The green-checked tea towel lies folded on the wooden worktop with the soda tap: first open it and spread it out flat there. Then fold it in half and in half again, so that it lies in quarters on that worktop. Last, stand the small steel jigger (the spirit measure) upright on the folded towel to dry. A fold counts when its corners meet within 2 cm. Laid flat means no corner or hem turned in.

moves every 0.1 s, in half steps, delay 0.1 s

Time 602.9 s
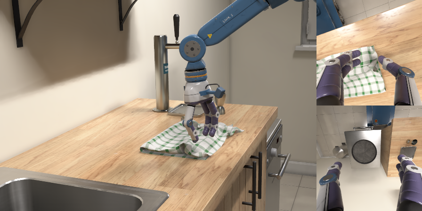C513 R593499740500600499458499409126t500425646i512574647m488574647e672431703 L524587539508600497430503429040t500529645i512472646m488472646e592485535

L531484536497476498500
L541480557495464497500
L545480569492456497500
L549480574492452497500
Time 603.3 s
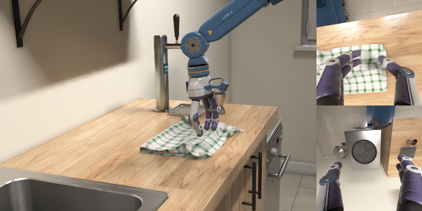C513 R593499740500600499458499409126t500425646i512574647m488574647e672431703 L528585549510599495445502417040t500529645i512472646m488472646e593483535

L549480574494452498500
L550482572496452499500
L552490566497456498500
L554494563497458501500
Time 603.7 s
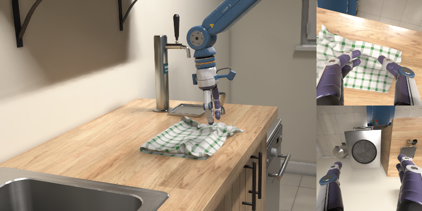C513 R593499740500600499458499409126t500425646i512574647m488574647e672431703 L535582566511599494475497403040t500529645i512472646m488472646e593476540

L555498561499458502500
L555500559499458504500
L556500557498460503500
L556500560498460503500
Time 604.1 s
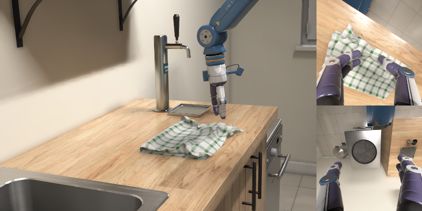C513 R593499740500600499458499409126t500425646i512574647m488574647e672431703 L544583581510599495505495400040t500529645i512472646m488472646e592470545

L553502557498462503500
L547502549501466503500
L539500536501472503500
L526498515
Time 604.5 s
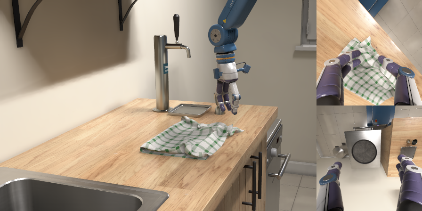C513 R593499740500600499458499409126t500425646i512574647m488574647e672431703 L553584594508600496530494405040t500529645i512472646m488472646e590463556

L514498497500494500500
hold
hold
L508498491
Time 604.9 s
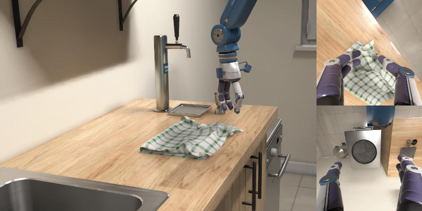C513 R593499740500600499458499409126t500425646i512574647m488574647e672431703 L554584596508600496535494406040t500529645i512472646m488472646e590461560

hold
L511498491500504500500t500495500i500505500m500504500
L512502489500512500500
L515504488501522498500i500504500m500504500
